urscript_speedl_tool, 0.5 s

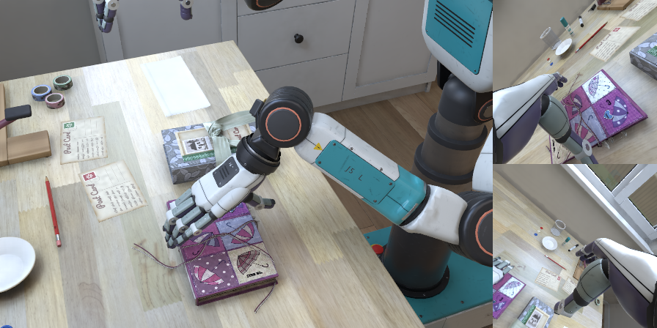R -140 370 710, 0 100 0, -94 0 -34, 93, tips 15 -10 122, 21 103 119, 4 105 123, -13 105 119, -28 101 98. L -42 661 589, 4 100 1, 94 -4 33, 93, tips 15 36 106, 22 -129 101, 4 -130 104, -13 -130 101, -31 -123 79. Camera 708, 0 67 74, 100 0 0

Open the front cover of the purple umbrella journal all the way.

speedl(in_tool([0.000, 0.000, 0.000, 0.00, 0.00, 0.00]), a=5) # right
rq_move(0) # right
set_thumb([0.000, 0.000, 0.000]) # right
set_index([0.000, 0.000, 0.000]) # right
set_middle([0.000, 0.000, 0.000]) # right
set_ring([0.000, 0.000, 0.000]) # right
set_little([0.000, 0.000, 0.000]) # right
speedl(in_tool([-0.001, 0.036, -0.056, -0.10, 0.01, 0.02]), a=5) # left
rq_move(0) # left
set_thumb([0.000, 0.000, 0.000]) # left
set_index([0.000, 0.000, 0.000]) # left
set_middle([0.000, 0.000, 0.000]) # left
set_ring([0.000, 0.000, 0.000]) # left
set_little([0.000, 0.000, 0.000]) # left
